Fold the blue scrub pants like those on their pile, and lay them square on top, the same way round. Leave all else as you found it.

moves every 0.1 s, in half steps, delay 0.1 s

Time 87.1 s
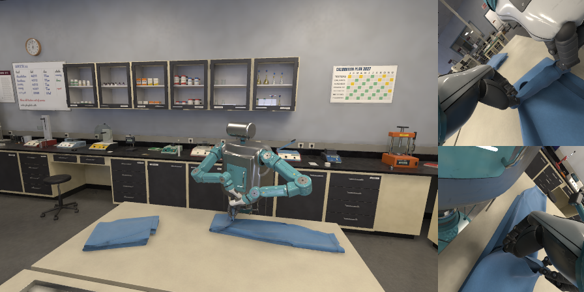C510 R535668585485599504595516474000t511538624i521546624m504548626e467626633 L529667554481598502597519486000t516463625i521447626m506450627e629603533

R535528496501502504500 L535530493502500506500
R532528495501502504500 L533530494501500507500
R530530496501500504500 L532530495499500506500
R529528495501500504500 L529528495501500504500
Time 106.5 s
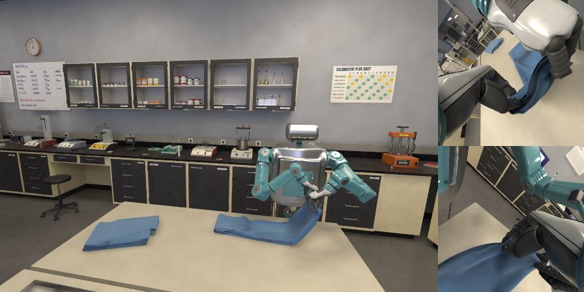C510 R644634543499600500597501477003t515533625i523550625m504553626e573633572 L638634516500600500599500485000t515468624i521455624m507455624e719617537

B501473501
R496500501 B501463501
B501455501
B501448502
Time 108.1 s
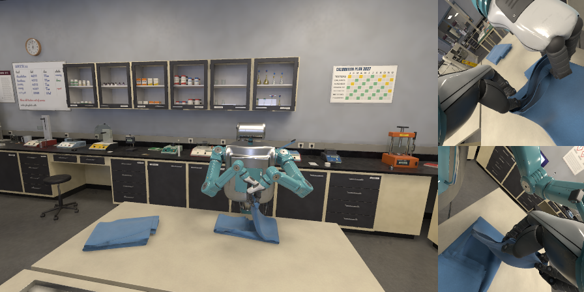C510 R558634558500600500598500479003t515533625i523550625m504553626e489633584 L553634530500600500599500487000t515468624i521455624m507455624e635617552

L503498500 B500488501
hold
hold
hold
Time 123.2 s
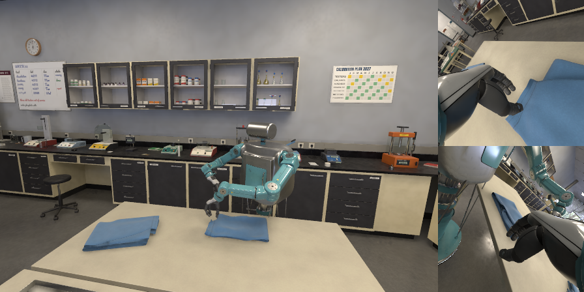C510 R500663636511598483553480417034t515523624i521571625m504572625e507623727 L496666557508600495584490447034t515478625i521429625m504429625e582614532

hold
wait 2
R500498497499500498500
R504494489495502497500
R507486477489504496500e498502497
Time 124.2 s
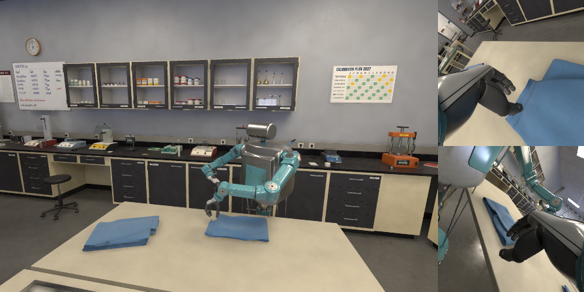C510 R502658628516594471549467419034t515523624i521571625m504572625e506623725 L496666557509599495584490447034t515478625i521429625m504429625e581615532

R513436429461516477500e489504486
R509428427461520473500e489506486
R501422428460526468500e488506481
R491418428462530464500e487506480
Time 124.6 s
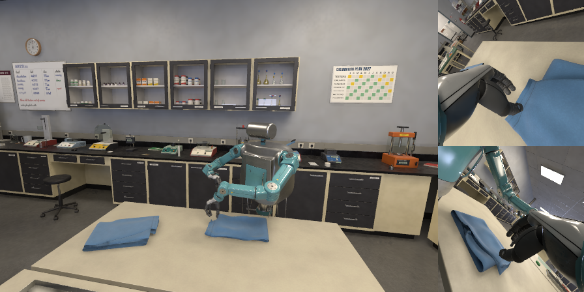C510 R505642610526578443529437428034t515523624i521571625m504572625e503624721 L496666557509599495584490447034t515478625i521429625m504429625e581615532

R480418432466534460500e484506477
R468426436471538457500e483504475
R457440442477542455500e483504475
R448458450484544451500e483504475
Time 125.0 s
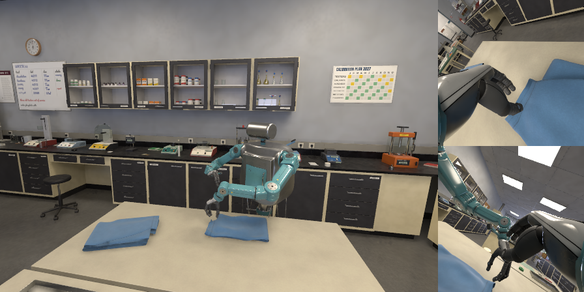C510 R501627597528557423496420440034t515523624i521571625m504572625e500624718 L496666557509599495584490447034t515478625i521429625m504429625e581615532

R444478458493546449500e482502474
R443502463504546451500e482500474
R458518467511542459500e481502466
R480534468521538468500e481504459
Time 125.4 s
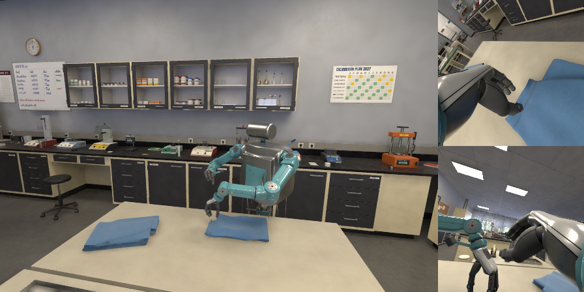C510 R488621586518544412446429454034t515523624i521571625m504572625e494624710 L496666557509599495584490447034t515478625i521429625m504429625e581615532

R496546472529534475500
R509558483537528479500
R518568496545522482500e477494457
R526574507550516486500e475488459
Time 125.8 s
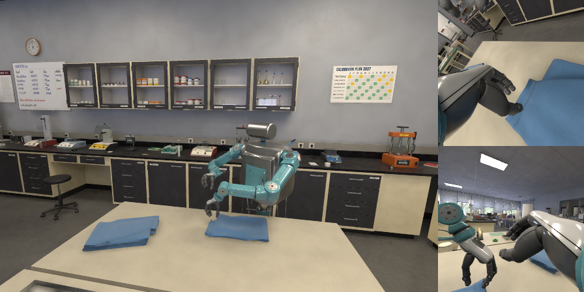C510 R487632582508560421425451456034t515523624i521571625m504572625e490625702 L496666557509599495584490447034t515478625i521429625m504429625e581615532

R532576521553512489500e477488462
R536572533555508492500e480488462
R538566541556504497500e482488464
R534558547556500499500e483486465
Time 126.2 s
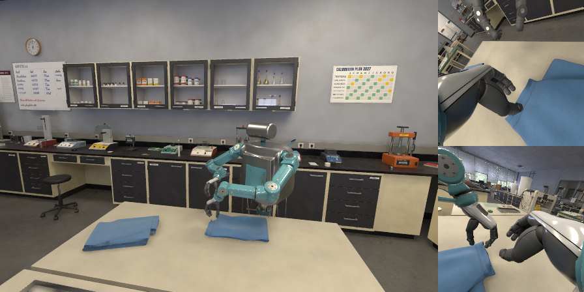C510 R494649588507585448418475448034t515523624i521571625m504572625e486623694 L496666557509599495584490447034t515478625i521429625m504429625e581615532

R531550552552498502500e484486470
R527538553548496503500e486486473
R521530552544496504500e487488477
R516522546537496504500e488488479
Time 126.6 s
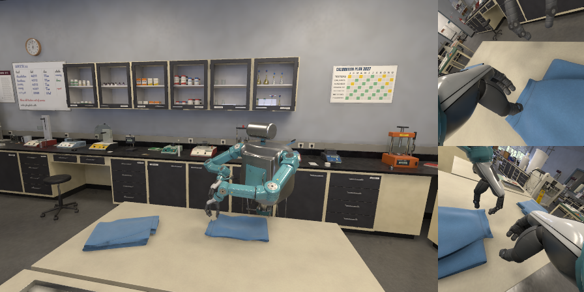C510 R500658599507597478419492442034t515523624i521571625m504572625e484621690 L496666557509599495584490447034t515478625i521429625m504429625e581614532

R513516539528496503500e492492483
R508510529522496503500e494494489
R503506520515498503500e497496492
R502502509508500501500
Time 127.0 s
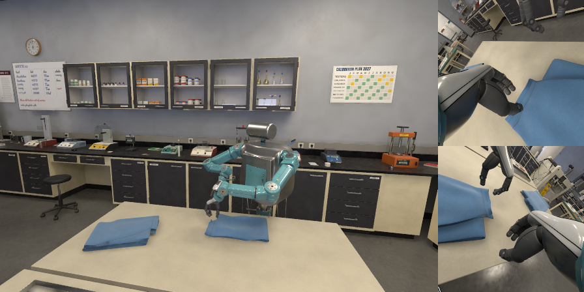C510 R503662608504600501421504439034t515523624i521571625m504572625e482618686 L496666557509599495584490447034t515478625i521429625m504429625e581614532

R501502502
hold
hold
hold
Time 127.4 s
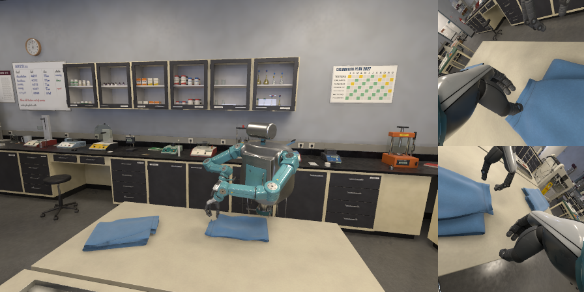C510 R503663609504600503421505439034t515523624i521571625m504572625e482618685 L496666557509599495584490447034t515478625i521429625m504429625e581615532

R499502488497504500500t500494500i500506500m500505500 L502502499502498499500t500504499i500495500m500496500
R499506476496510498500m500506500 L502502496504496499500t500506499i500494500m500494500
R500508467495514497500m500505500 L502504493506496498500
R499510463493516495500 L501506492506494498500t500503500
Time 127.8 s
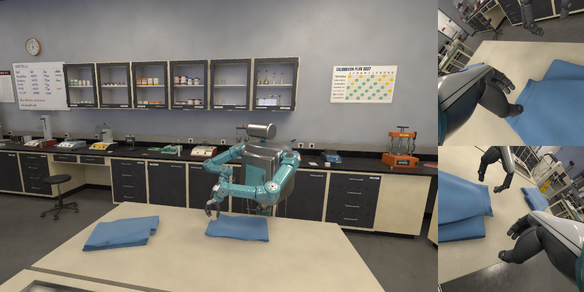C510 R503663606505600501418505443043t515518624i521576625m504576625e483620683 L497667556509600497585491448042t515482624i521425625m504425625e582615532

R499510460493518495500 L501506492506492498500
R501512459493518495500t500499500 L501506492508492497500
R499514457491520495500 L501508492509492498500
R499514457491522495500 L501510492509492498500
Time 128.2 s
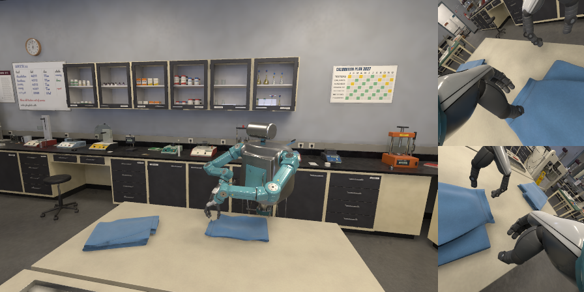C510 R503666597509600496412506453045t515517624i521577625m504577625e485624676 L497668555511599502587491452045t515484624i521423625m504423625e582616532

R499516457491522495500 L504510492510492497500
R499516457491522495500 L504512492509492495500
R499518460491524495500e517514466 L503514490509490495500
R501518463492526493500 L502514493510490497500
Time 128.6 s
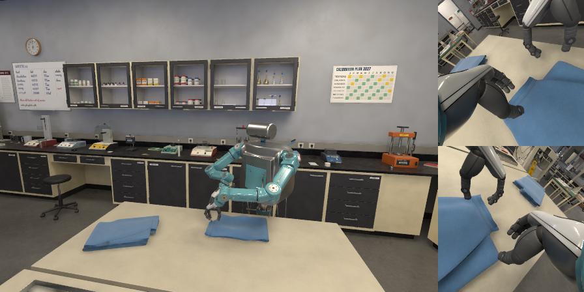C510 R503669588512599487405507468046t515517624i521577625m504577625e489628669 L498670553513599510590492457045t515484624i521423625m504423625e583617533

R501520469489526493500 L502516493510490497500
R502520473489524493500 L502516493510490497500
R500520477489524493500 L502516496510490497500
R501520482491524495500 L502516496509490498500
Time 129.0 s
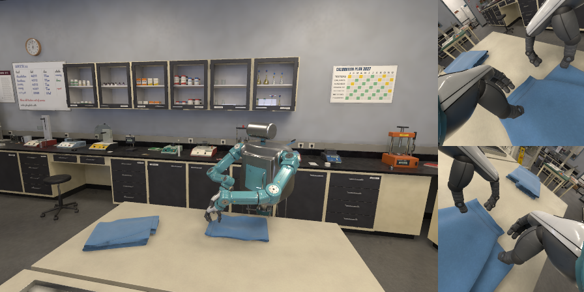C510 R503673581514597479402511486046t515517624i521577625m504577625e493632663 L498674552515597519593493463045t515484624i521423625m504423625e583619534

R502522486493520495500 L502518496506492498500
R501522492496512498500 L503520498503494498500
R502522493497506500500 L503520500502498499500
R502522493 L503520500
